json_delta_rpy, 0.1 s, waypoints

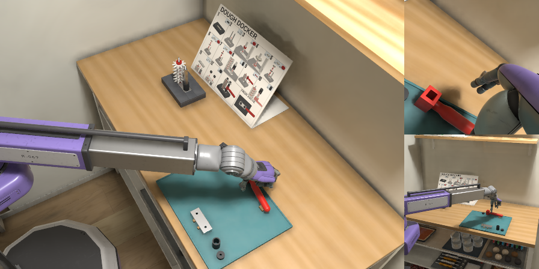R 645 -585 76, 0 0 -100, 92 -40 0, 91, tips 15 -5 122, 24 101 120, 6 101 123, -9 31 78, -18 32 70. Base. Camera 29 -940 1172, 45 44 -78, 70 -71 0

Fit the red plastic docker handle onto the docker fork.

{"arm": {"position": {"x": 1.5, "y": 0.4, "z": -15.8}, "rotation": {"roll": 0.0, "pitch": 0.0, "yaw": 0.5}, "grip": 0.72, "thumb": {"thumb_x": -0.1, "thumb_y": 14.7, "thumb_z": 0.0}, "index": {"index_x": 0.1, "index_y": -8.8, "index_z": 3.0}, "middle": {"middle_x": 0.0, "middle_y": -14.5, "middle_z": 0.0}, "ring": {"ring_x": 0.0, "ring_y": -0.1, "ring_z": -0.6}, "little": {"little_x": 0.3, "little_y": 0.2, "little_z": 0.5}}}
